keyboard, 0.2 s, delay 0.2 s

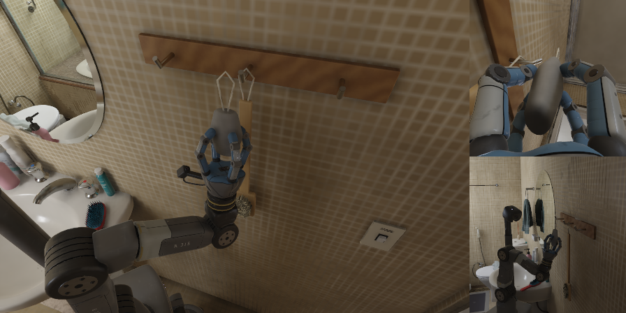R -21 328 371, 9 -95 30, 44 -23 -87, 37, tips 0 -24 122, 26 0 123, 0 26 123, -25 0 123. Camera 1781, -1 72 69, 100 2 0

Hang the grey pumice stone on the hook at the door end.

> d44 s15 x15
